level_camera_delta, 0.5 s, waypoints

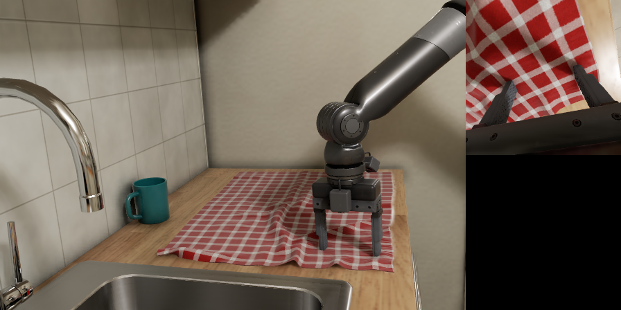R 185 354 802, 3 100 -2, 87 -3 -49, 86. Camera 369, -2 21 98, 100 7 0

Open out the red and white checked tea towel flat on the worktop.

R515501491500500500524
